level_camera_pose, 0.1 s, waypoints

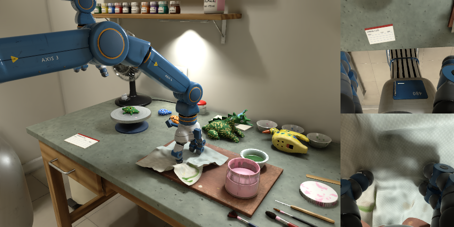R 55 456 778, 2 100 1, 67 -2 74, 63, tips 0 -43 116, 15 43 118, -15 42 117. L -280 193 915, 0 100 0, 78 0 -63, 115, tips 0 72 116, 15 -71 117, -15 -71 117. Camera 491, 0 37 93, 100 1 0
R514614444502600501567498574063t500500500i500500500m500500500 L430548479500600500578500437115t500500500i500500500m500500500

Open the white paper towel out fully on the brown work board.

R513616443501600501567499574088t500480498i500505500m500505500
